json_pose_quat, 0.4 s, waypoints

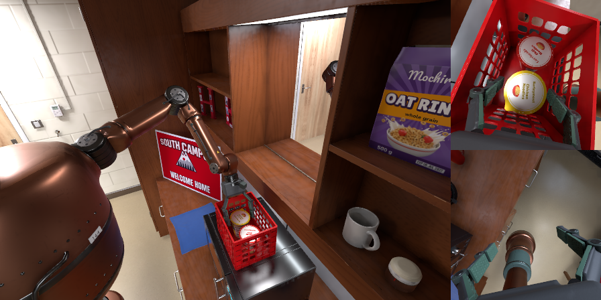R 575 -249 1166, 0 0 -100, 0 -100 0, 138. L 466 478 1143, 30 -33 -90, -74 -67 0, 106. Camera 694 -161 1885, -35 80 -49, 93 36 -7
{"right": {"position": [0.575, -0.249, 1.166], "rotation": [0.000, -1.000, 0.000, 0.001], "gripper": 0.138}, "left": {"position": [0.466, 0.478, 1.143], "rotation": [0.092, 0.890, -0.396, 0.208], "gripper": 0.106}}

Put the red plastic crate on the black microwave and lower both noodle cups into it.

{"left": {"position": [0.445, 0.478, 1.275]}}
